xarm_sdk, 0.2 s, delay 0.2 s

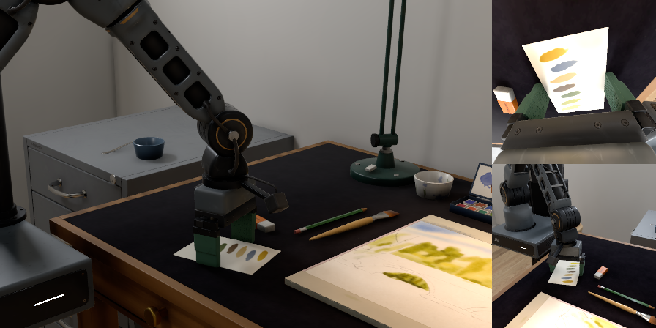R 246 394 13, 1 0 -100, 30 -95 0, 94. Camera 1074 -326 500, -70 64 -31, 68 74 0
arm.set_servo_cartesian([245.6, 394.2, 12.8, 179.8, -0.4, 17.6])
arm.set_gripper_position(849)

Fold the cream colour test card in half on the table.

arm.set_servo_cartesian([247.1, 387.3, 7.7, 180.2, -0.5, 17.5])
arm.set_gripper_position(758)
